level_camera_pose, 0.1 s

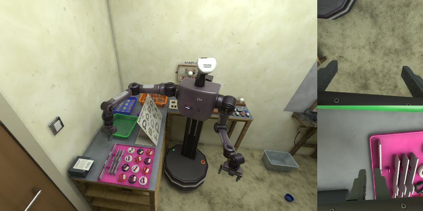R -386 910 776, -3 97 -25, 99 0 -13, 13. L 510 1038 549, 0 100 0, 89 0 -46, 110. Base. Camera 1818, 0 59 81, 100 0 0
R404727444497597475599500487013 L627759387500600500589500454110 B500500500

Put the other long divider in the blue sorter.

R405728429497597475599500487013 L628759387500600500589500454110
